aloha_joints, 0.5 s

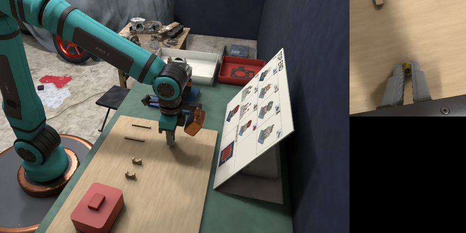R joints 21 1 115 0 64 -2, 596 -207 808, 0 0 -100, 33 94 0, 12. Camera 543 -861 1442, 8 77 -63, 100 -10 0
[0.370, 0.022, 2.001, 0.001, 1.117, -0.037, 0.11]

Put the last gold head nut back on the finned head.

[0.294, -0.025, 1.886, -0.001, 1.280, -0.609, 0.06]
